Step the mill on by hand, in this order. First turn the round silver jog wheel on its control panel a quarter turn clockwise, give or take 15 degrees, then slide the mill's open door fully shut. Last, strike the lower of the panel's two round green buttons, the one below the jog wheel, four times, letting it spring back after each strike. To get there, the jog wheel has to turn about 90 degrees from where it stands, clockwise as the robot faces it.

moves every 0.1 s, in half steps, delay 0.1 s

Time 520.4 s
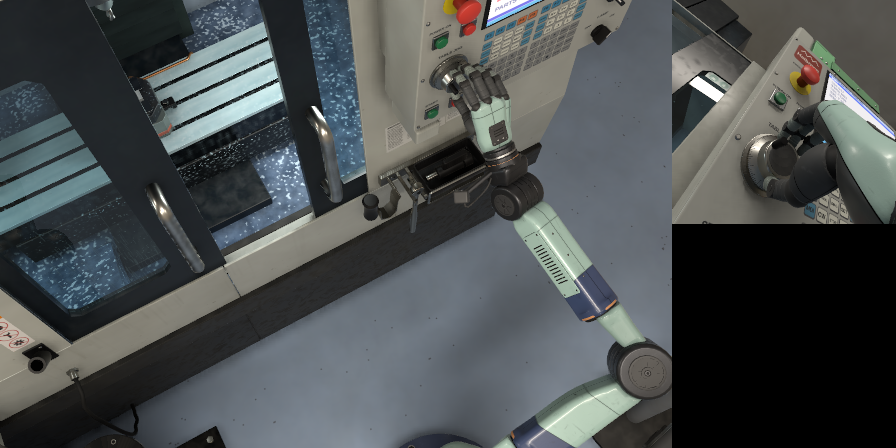C565 R540758437454500589500400500044t515517624i521576625m504577625r488571622l472573609e619815319

hold
Rl500498500
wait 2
R499500499489500520500
R499500499476498544500e477422466
R499498499462500569500e460388455
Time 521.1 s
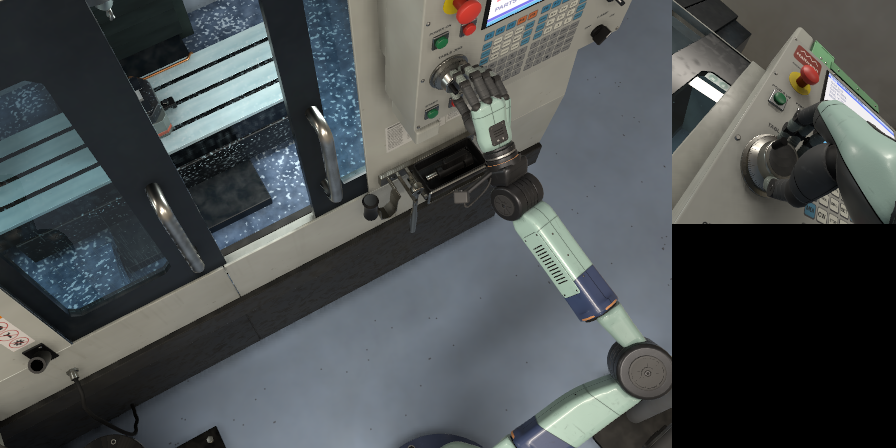C565 R540758437454500589505400502044t514517625i521575626m503576626r488569622l472571609e618811317

R500500500452500588500e449386458
R501502501443502602500
R501502501439502612500t504520496i500489498m501492498
R500504500436502617500e445428484
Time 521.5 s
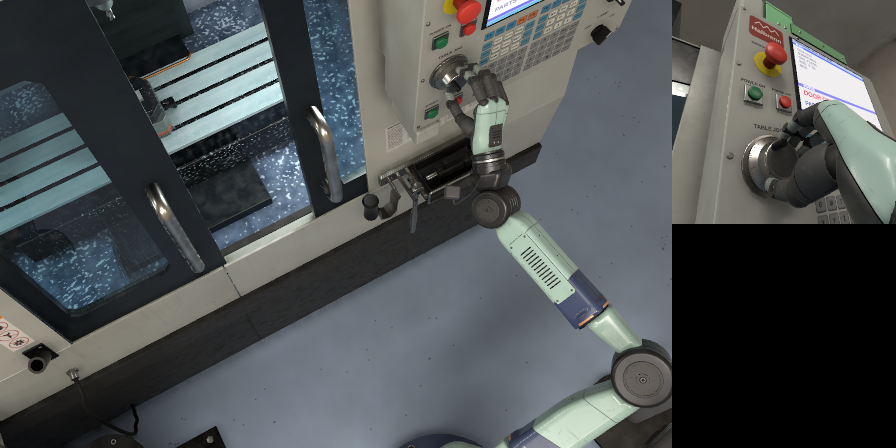C565 R540758437453499588544413523044t513517625i521575626m503576626r488569622l472571609e612798312

R500504500435502619500t503519496i500490498m501493498e452450497
R497504500441502607500i499490498e463470508
R496504499449500590500t502520496i499489498e473486516
R496504499465500561500t502522496
